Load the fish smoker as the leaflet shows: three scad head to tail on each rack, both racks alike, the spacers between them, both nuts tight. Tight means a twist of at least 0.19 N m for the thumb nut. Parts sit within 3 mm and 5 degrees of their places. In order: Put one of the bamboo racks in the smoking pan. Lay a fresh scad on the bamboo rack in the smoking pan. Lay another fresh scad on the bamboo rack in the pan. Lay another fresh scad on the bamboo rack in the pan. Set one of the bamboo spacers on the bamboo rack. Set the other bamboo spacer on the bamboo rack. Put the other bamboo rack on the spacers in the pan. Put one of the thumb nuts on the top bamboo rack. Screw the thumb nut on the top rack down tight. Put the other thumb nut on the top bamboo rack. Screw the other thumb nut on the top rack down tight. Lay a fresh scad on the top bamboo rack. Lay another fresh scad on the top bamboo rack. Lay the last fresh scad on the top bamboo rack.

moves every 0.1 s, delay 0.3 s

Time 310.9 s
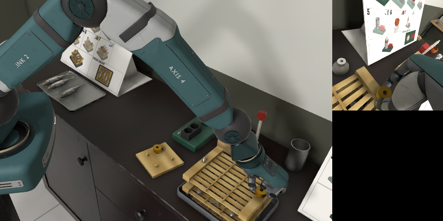C537 R558657382500596527587513453012t515528624i515566625m506545563e468542385

R495501498512518489500i502485496
R495502499512517488500t502513497
R496502500512516487500i503484495
R496502500511513487500
R496502500510512486500t502512497i502485496
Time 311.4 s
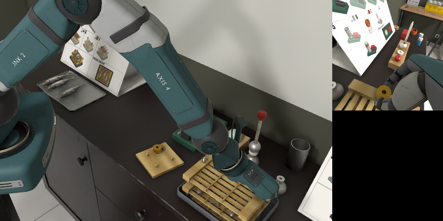C537 R558658381531584544567513427012t515528624i515565625m506545563e467541384

R496503500510510485500
R497503501510509486500
R497502501507506489500t502511497i502487496
Rt502509498i502489497
Rt502508498
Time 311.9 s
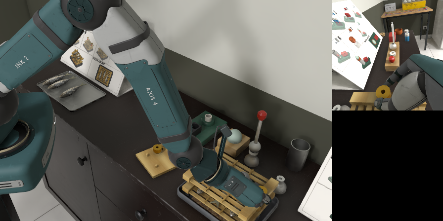C537 R558658381561563549554514417012t515528624i515565626m506545563e470545384

Ri501490497
R499500501500500500500i501489497
Rt501504499i501495499
Rt500501500i501500500
Rt500498500i500502500
Rt500496500i500504500
Rt500492500i500507500m500499503
Rt500494500i500507499m500500506
